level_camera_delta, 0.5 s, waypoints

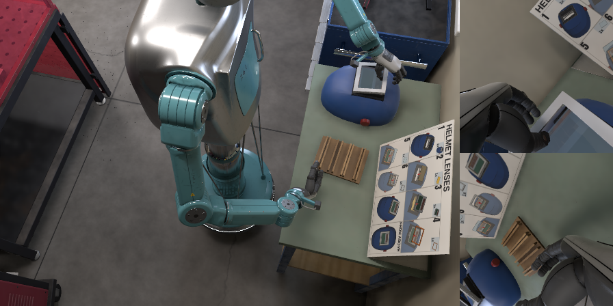R 219 1246 487, 42 -7 91, 27 96 -5, 50, tips 15 14 125, 21 80 125, 4 79 125. L 487 1239 826, 12 99 1, -92 11 38, 27, tips 15 -37 123, 20 -80 123, 3 -79 123. Base. Camera 2244, -5 91 40, 100 6 0

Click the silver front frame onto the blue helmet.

R500500500500500500501t500500500i500500500m500500500 L499501500506500522499t500499500i500500500m500500500
